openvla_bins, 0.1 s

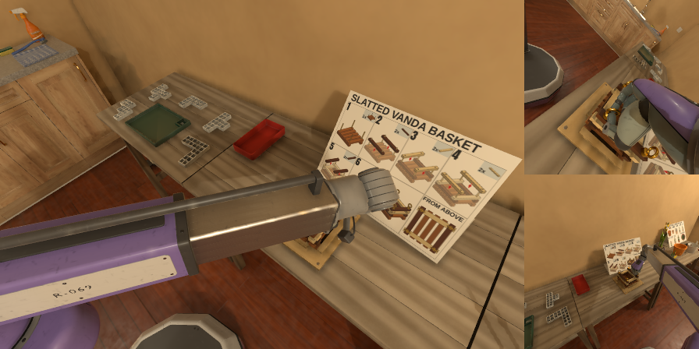R 135 135 681, 14 67 73, -82 -34 46, 0, tips 18 39 103, 20 55 102, 7 35 85, -9 31 77, -18 32 69. Base. Camera 1485, -14 -67 -73

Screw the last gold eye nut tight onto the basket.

128 128 128 128 128 128 1 128 128 128 128 128 128 128 128 128 128 128 128 128 128 128 128 128 128
